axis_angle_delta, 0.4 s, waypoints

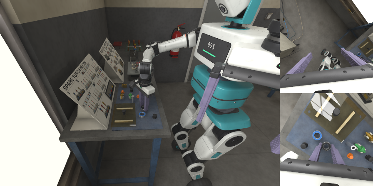R 430 -48 17, 0 0 -100, 43 -90 0, 39. L 306 378 323, 0 0 -100, 76 -65 0, 128. Base. Camera 532 523 542, -11 -80 -59, -99 13 1

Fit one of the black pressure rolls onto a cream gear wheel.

right position: 0.0 -0.1 1.2; rotation: 0.94 0.11 0.31 0.1; gripper: 3.3
left rotation: -0.15 0.22 -0.96 0.5
base: 0.0 0.0 0.0
